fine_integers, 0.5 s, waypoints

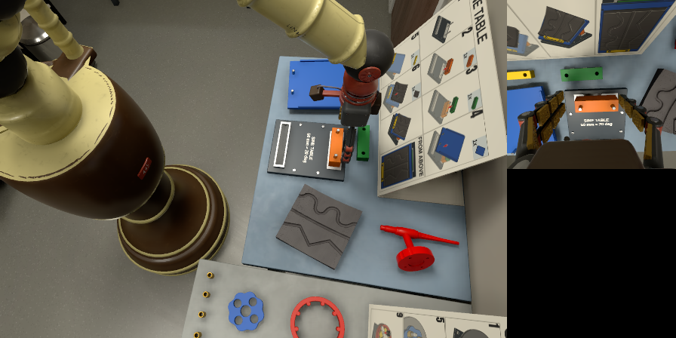R 703 215 67, 0 0 -100, 20 -98 0, 108. Camera 719 -203 793, -26 34 -91, 93 35 -13
70298,21548,6676,31261,3083,13,10761

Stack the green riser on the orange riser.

74380,24410,4513,31238,3196,-24,10761
